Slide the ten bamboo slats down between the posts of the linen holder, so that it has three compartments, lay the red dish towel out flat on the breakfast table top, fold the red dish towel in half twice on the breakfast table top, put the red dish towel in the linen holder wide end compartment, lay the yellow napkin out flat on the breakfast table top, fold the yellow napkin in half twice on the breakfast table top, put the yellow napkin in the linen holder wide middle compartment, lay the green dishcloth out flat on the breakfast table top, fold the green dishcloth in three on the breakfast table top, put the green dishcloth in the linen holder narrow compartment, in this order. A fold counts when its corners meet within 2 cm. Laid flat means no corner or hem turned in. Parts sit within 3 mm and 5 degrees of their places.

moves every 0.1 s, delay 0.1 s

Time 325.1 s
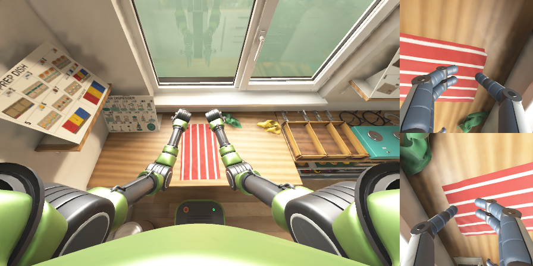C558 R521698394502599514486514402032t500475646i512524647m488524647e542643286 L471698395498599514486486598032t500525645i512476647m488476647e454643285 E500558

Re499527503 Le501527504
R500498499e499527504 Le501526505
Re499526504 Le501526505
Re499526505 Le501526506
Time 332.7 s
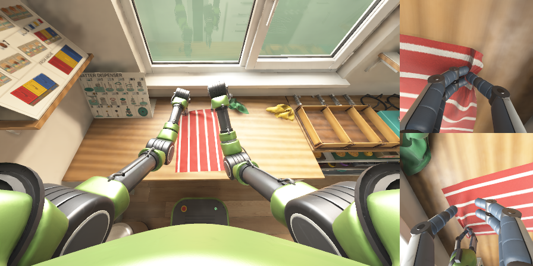C558 R521652394502599513486514402032t500475646i512524647m488524647e539638295 L472685409500600497490503599000t500507645i512496647m488497646e456629308 E500558

L501475498
L501474498
L500476499
L500481499
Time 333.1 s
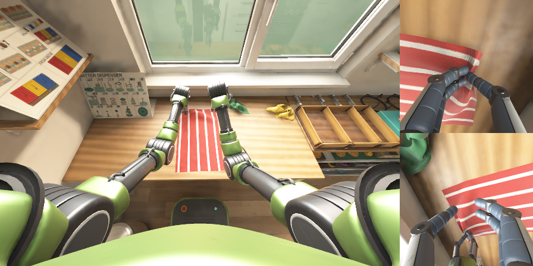C558 R521652394502599513486514402032t500475646i512524647m488524647e539638295 L472678408500600497490503599000t500507645i512496647m488497646e456629308 E500558

L499488499
hold
L500497499
L500498499
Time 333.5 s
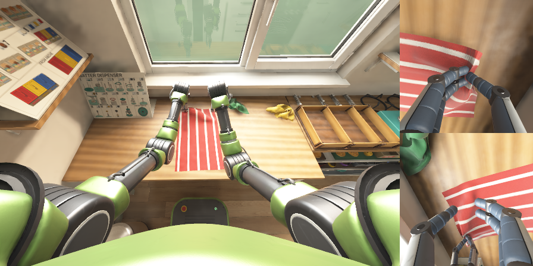C558 R521652394502599513486514402032t500475646i512524647m488524647e539638295 L472674408500600497490503599000t500507645i512496647m488497646e457628308 E500558

hold
hold
L500502500
L500506501
L499511503
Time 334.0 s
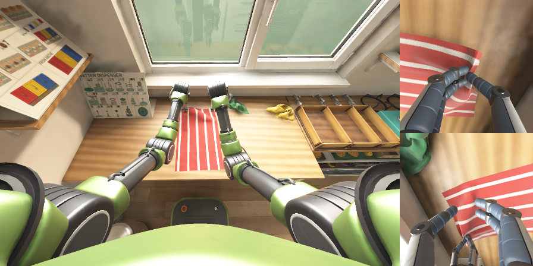C558 R521652394502599513486514402032t500475646i512524647m488524647e539638295 L472674408500600497490503599000t500507645i512496647m488497646e457628308 E500558

L498514504
L499517506
L500518506
L501516505
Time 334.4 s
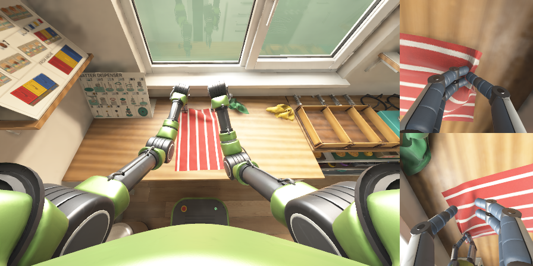C558 R521652394502599513486514402032t500475646i512524647m488524647e539638295 L472678410500600497490503599000t500507645i512496647m488497646e456627309 E500558

L500513503
hold
hold
hold
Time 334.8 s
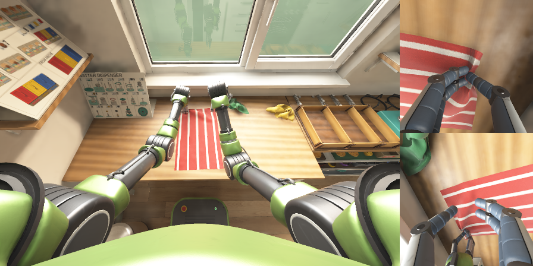C558 R521652394502599513486514402032t500475646i512524647m488524647e539638295 L472683411500600497490503599000t500507645i512496647m488497646e457626310 E500558

L500500499
hold
hold
Lt500475484i500521488m500520488
Lt500491493i500505495m500504495
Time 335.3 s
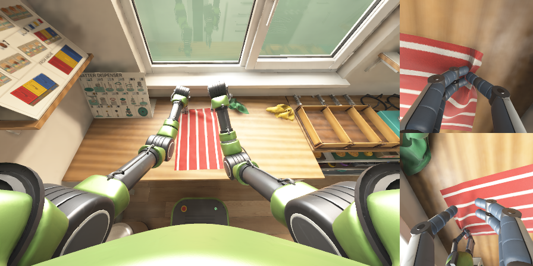C558 R521652394502599513486514402032t500475646i512524647m488524647e539638295 L472683412500600497490503599000t500507645i512496647m488497646e457626310 E500558

Lt500510499i500487499m500486499
Lt500517501i500480500m500480501
Lt500520502i500479501m500478501
Lt500511502i500488501m500488501
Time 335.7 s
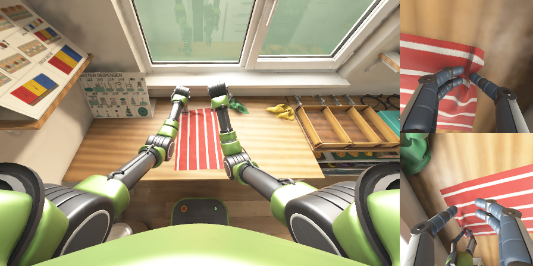C558 R521652394502599513486514402032t500475646i512524647m488524647e539638295 L472683412500600497490503599019t500519645i512483646m488483646e457626310 E500558

Li500496500m500496500
hold
Lt500499500
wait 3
L499496500
L498490502
L495484504
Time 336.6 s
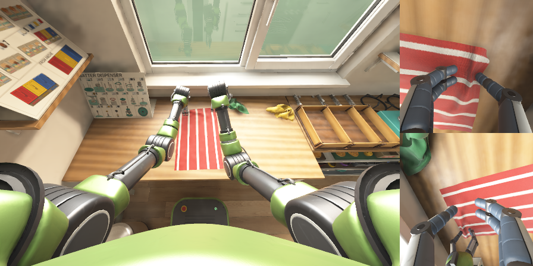C558 R521652394502599513486514402032t500475646i512524647m488524647e539638295 L472683412500600497490503599033t500525646i512476646m488476646e457626310 E500558

L493479505
L493478505
L494481504
L497486502
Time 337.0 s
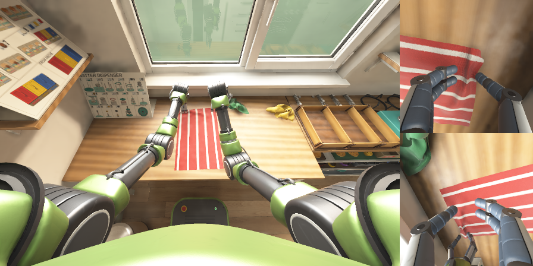C558 R521652394502599513486514402032t500475646i512524647m488524647e539638295 L470678413500600497490503599033t500525646i512476646m488476646e456625312 E500558

hold
hold
hold
hold
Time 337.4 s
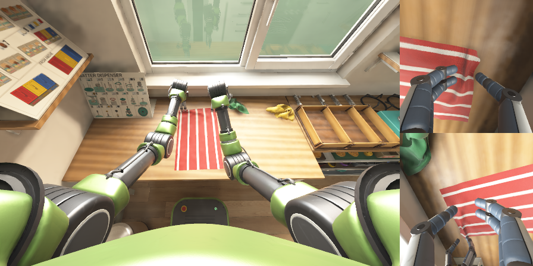C558 R521652394502599513486514402032t500475646i512524647m488524647e539638295 L470675414500600497490503599033t500525646i512476646m488476646e456624313 E500558

R500503503 L499500498
R500508507499500500500 L498502496
R499514514497499500500 L497505494
R498519520496499501500 L497508493
R498521524496499501500 L497510493
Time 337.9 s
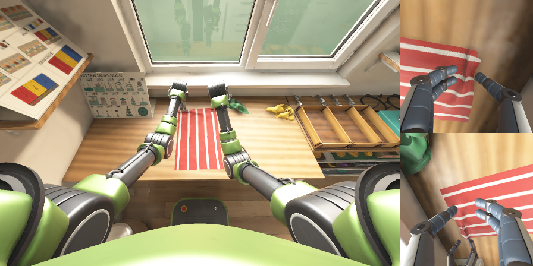C558 R521654396502599512486513402032t500475646i512524647m488524647e539637297 L469675414500600497490503599033t500525646i512476646m488476646e456624312 E500558

R499522525496499501500 L498510493
R500523524496499501500 L498511492
R500524523495499501500 L499511492
R499523524496499501500 L499512493
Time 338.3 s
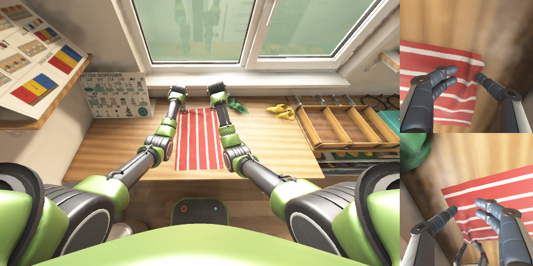C558 R521661404501600507487507401032t500475646i512524647m488524647e539633303 L468679411500600497490503599033t500525646i512476646m488476646e455627310 E500558

R498523524496499500500 L499511494
R497523525496499500500 L499512495
R497522525496499501500 L500512495
R498518521496499501500 L500511495
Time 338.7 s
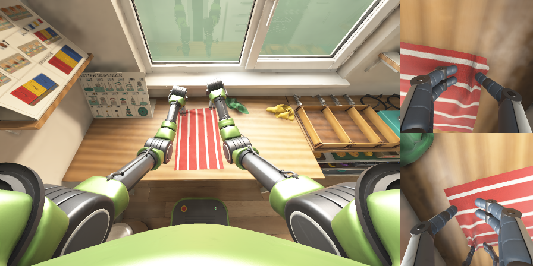C558 R520669412501600502488502401032t500475646i512524647m488524647e538626310 L468683410500600497490503599033t500525646i512476646m488476646e455628308 E500558

R500514516 L500508495
R501508509
R501504504500500500500
hold
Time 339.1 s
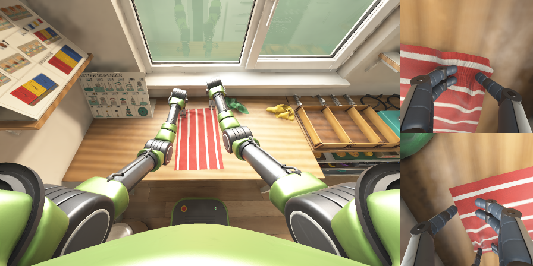C558 R519674418500600498489498401032t500475646i512524647m488524647e537618317 L468686409500600497490503599033t500525646i512476646m488476646e455630307 E500558

hold
hold
hold
L500501496t500494499i500505500m500504500
L501500493t500494500
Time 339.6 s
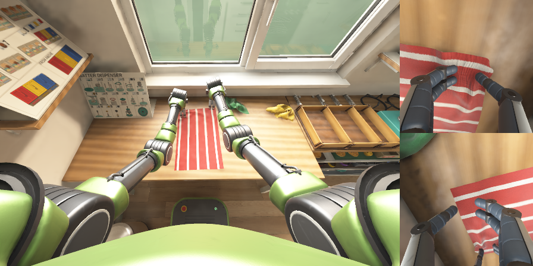C558 R519675419500600498489498401032t500475646i512524647m488524647e537618318 L468686409500600498490502599032t500525646i512476646m488476646e455630307 E500558

L501500490m500504500
L501500489t500496500i500505500m500504500
L501500489t500495500m500504500
L501500490t500495500i500505500m500504500
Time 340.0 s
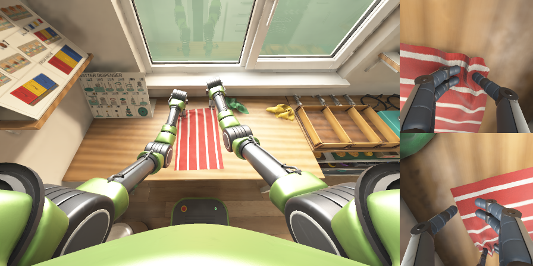C558 R519675419500600498489498401032t500475646i512524647m488524647e537618317 L468686406500600497490503599020t500519645i512482646m488481646e454631305 E500558

Lt500495500i500505500m500504500
L500500495t500495500i500505500m500504500
Lt500495500i500505500m500504500
Lt500495500i500505500m500504500
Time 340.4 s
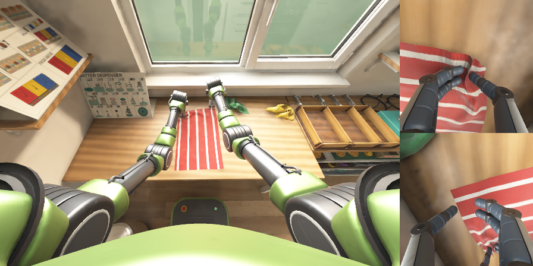C558 R519675419500600498489498401032t500475646i512524647m488524647e537618317 L468686404500600497490503599009t500512645i512487646m488485646e454633303 E500558

Lt500495500i500505500m500504500
Lt500495500i500505500m500504500
Lt500495500i500505500m500504500
Lt500495500i500505500m500505500
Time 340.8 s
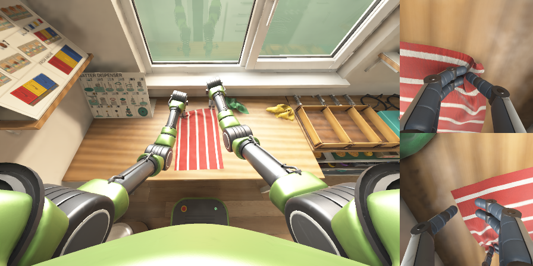C558 R519675419500600498489498401032t500475646i512524647m488524647e537618317 L468686404500600497490503599000t500507645i512492647m488490646e454633303 E500558

Lt500495500i500506499m500505500
Lt500499499i500508499m500505500
Li500503499m500506500
Lm500507499
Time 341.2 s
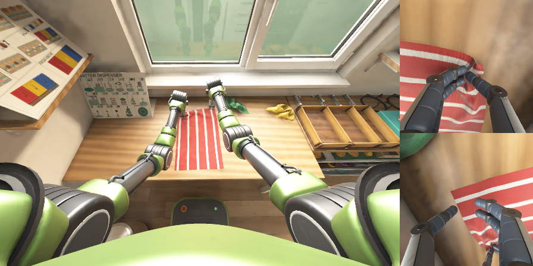C558 R519675419500600498489498401032t500475646i512524647m488524647e537618318 L468685404500600497490503599000t500507647i512493648m488493647e454633303 E500558

L500497498t500491496i500508496m500505497
L499492498t500480490i500516492m500513492
L499484497t500471482i500524487m500521487
L499476498t500469480i500527485m500524486
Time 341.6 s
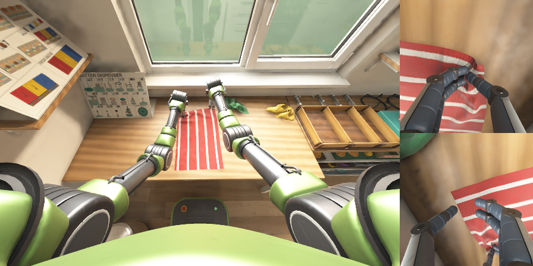C558 R519675419500600498489498401032t500475646i512524647m488524647e537618317 L468685404500600497490503599000t500506646i512494647m488494647e454633303 E500558

L499472497i500526485
L500470498m500523487
L500470498
L500471498
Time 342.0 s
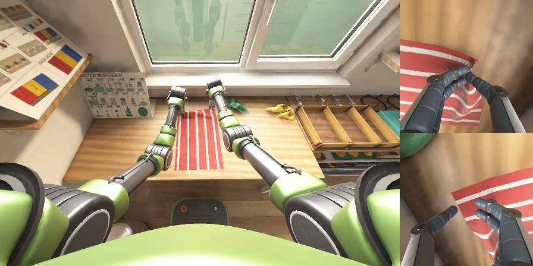C558 R519675419500600498489498401032t500475646i512524647m488524647e537618317 L468678403500600497490503599000t500505645i512495647m488495647e454633303 E500558

L500475498
L500480497
hold
hold
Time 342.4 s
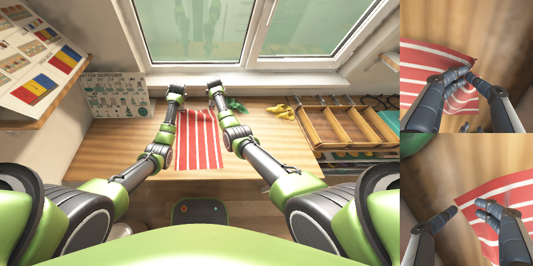C558 R519675419500600498489498401032t500475646i512524647m488524647e537618317 L468669403500600497490503599000t500505645i512495647m488495647e454632304 E500558

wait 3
L500499499
L500500500
L499503502
L497508504
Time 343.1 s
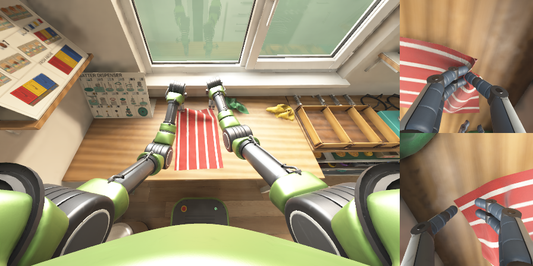C558 R519675419500600498489498401032t500475646i512524647m488524647e537618317 L468668403500600497490503599000t500505645i512495647m488495647e454632304 E500558

L495513506
L495516505
L498517501
L501516494
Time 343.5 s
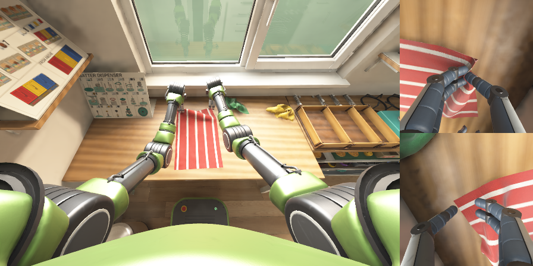C558 R519675419500600498489498401032t500475646i512524647m488524647e537618317 L467672405500600497490503599000t500505645i512495647m488495647e454632305 E500558

L504516488
L505515484
L506514482
L506512481
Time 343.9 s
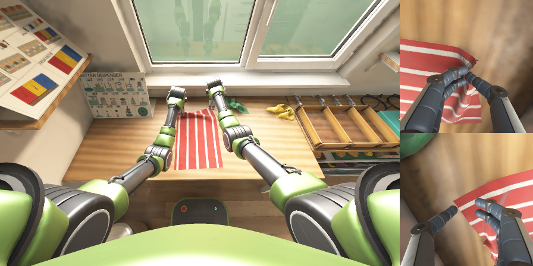C558 R519675419500600498489498401032t500475646i512524647m488524647e537618317 L468678402500600497490503599000t500505645i512495647m488495647e454634302 E500558

L506512480
L506510481
L505509484
L503506488
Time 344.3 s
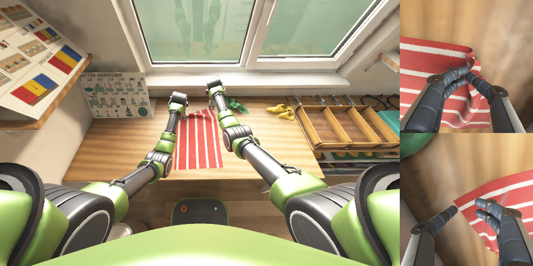C558 R519675419500600498489498401032t500475646i512524647m488524647e537618317 L470681396500600497490503599000t500505645i512495647m488495647e454638296 E500558

L502503493
hold
hold
hold
L501500497
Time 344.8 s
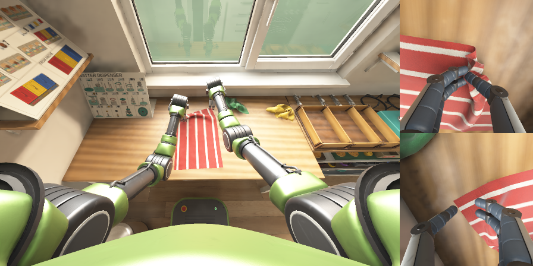C558 R519675419500600498489498401032t500475646i512524647m488524647e537618317 L470683394500600497490503599000t500505645i512495647m488495647e454640294 E500558

L501501494
L502503491
L503505489
L503505490
